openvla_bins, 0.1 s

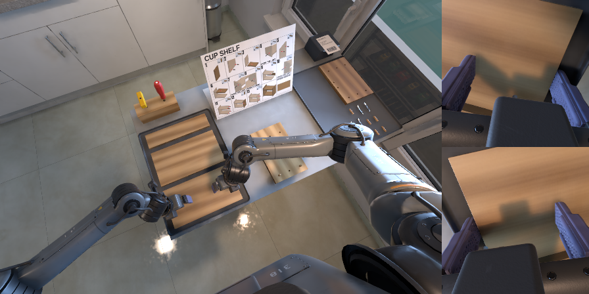R 20 158 794, -16 39 91, -90 31 -29, 94. L -172 235 767, 16 26 95, -91 42 4, 94. Base. Camera 834, 0 -33 -94

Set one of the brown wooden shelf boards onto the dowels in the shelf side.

128 128 127 128 128 128 254 128 128 127 128 128 128 255 128 128 128
